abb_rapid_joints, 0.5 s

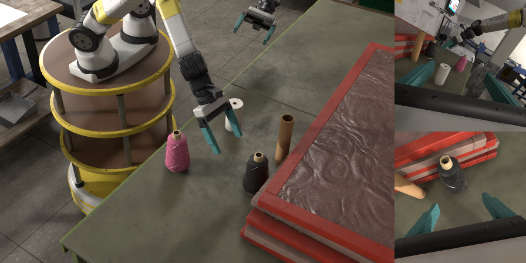R joints -21 45 -50 87 54 31 137, 794 -289 148, 55 -7 -83, -14 -99 0, 95. L joints 40 39 13 99 63 87 54, 600 186 235, 21 -97 -7, -95 -22 23, 110. Camera 1331 -1234 1158, -42 61 -67, 82 57 0
T_ROB_R: MoveAbsJ [-21.2,45.2,-49.7,87.1,54.5,31.1,136.6], vmax, fine, tool0;
T_ROB_R: g_MoveTo 94.7;
T_ROB_L: MoveAbsJ [40.4,38.9,12.7,98.8,62.8,87.1,54.0], vmax, fine, tool0;
T_ROB_L: g_MoveTo 110.0;

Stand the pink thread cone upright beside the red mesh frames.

T_ROB_R: MoveAbsJ [-38.0,34.9,-66.7,104.2,47.5,27.4,148.4], vmax, fine, tool0;
T_ROB_R: g_MoveTo 104.7;
T_ROB_L: MoveAbsJ [40.4,38.9,12.7,98.8,62.8,87.0,54.0], vmax, fine, tool0;
